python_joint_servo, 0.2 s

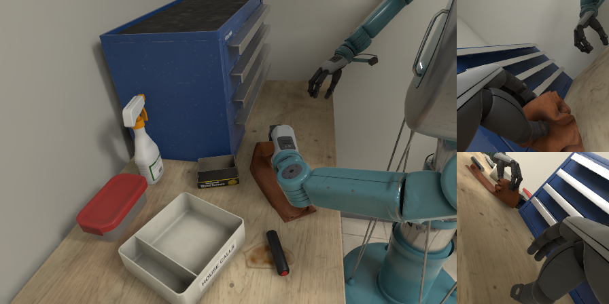R joints 65 49 -108 101 2 4 58, 405 -94 62, 15 36 -92, 36 85 39, 51, tips 15 14 124, 21 79 125, 4 79 125. L joints -12 42 -8 90 143 -43 -118, 391 258 67, 53 -52 -68, -39 56 -73, 16, tips 15 -30 125, 21 -61 125, 4 -61 125. Torso joints 466. Base. Camera 95 837 512, 51 -64 -57, -82 -57 -9
right.servo_j([1.140, 0.853, -1.882, 1.756, 0.028, 0.067, 1.014])
right.gripper.move(0.051)
right.move_thumb(0.015, 0.014, 0.124)
right.move_index(0.021, 0.079, 0.125)
right.move_middle(0.004, 0.079, 0.125)
left.servo_j([-0.213, 0.730, -0.148, 1.572, 2.496, -0.754, -2.061])
left.gripper.move(0.016)
left.move_thumb(0.015, -0.030, 0.125)
left.move_index(0.021, -0.061, 0.125)
left.move_middle(0.004, -0.061, 0.125)
torso.move(0.466)
base.move(0.000, 0.000, 0.000)

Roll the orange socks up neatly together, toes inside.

right.servo_j([1.139, 0.852, -1.881, 1.754, 0.028, 0.068, 1.014])
right.move_thumb(0.015, 0.013, 0.124)
right.move_index(0.021, 0.079, 0.126)
right.move_middle(0.004, 0.080, 0.126)
left.servo_j([-0.221, 0.596, -0.041, 1.487, 2.484, -0.895, -2.104])
left.gripper.move(0.015)
left.move_thumb(0.015, -0.031, 0.124)
